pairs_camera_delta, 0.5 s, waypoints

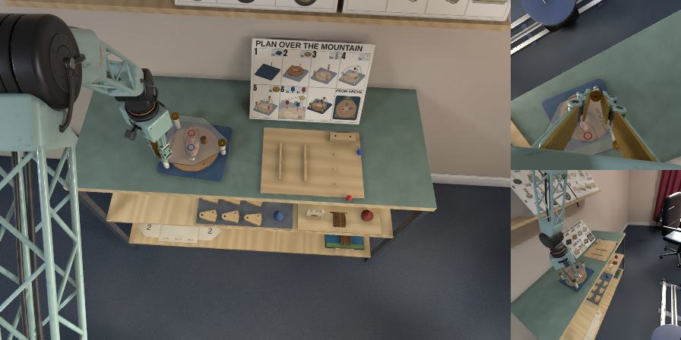R -314 -60 1254, -1 46 89, -78 -56 28, 26. Base. Camera 2021, 1 -46 -89

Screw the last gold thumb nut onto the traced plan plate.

position x=+1 y=+4 z=+9 rotation rx=+0.1 ry=+0.0 rz=+0.0 grip=-9 | base forward=+0 left=+0 turn_left=+0.0
